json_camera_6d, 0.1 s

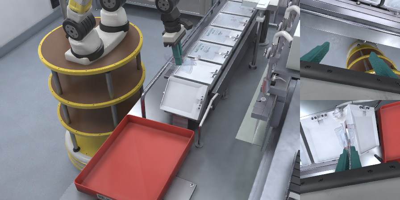R 121 -160 1413, 21 79 58, -46 60 -66, 7. L 211 -577 1830, 5 76 65, -46 60 -66, 110. Camera 1071, -6 -76 -65
{"right": {"position": [0.121, -0.160, 1.413], "rotation": [0.864, 0.123, -0.488, -0.456, 0.601, -0.657], "gripper": 0.007}, "left": {"position": [0.211, -0.577, 1.830], "rotation": [0.888, 0.261, -0.378, -0.456, 0.598, -0.660], "gripper": 0.110}}

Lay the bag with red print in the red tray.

{"right": {"position": [0.089, -0.127, 1.381], "rotation": [0.863, 0.116, -0.492, -0.456, 0.599, -0.659], "gripper": 0.005}, "left": {"position": [0.211, -0.577, 1.830], "rotation": [0.888, 0.260, -0.378, -0.456, 0.598, -0.659], "gripper": 0.110}}
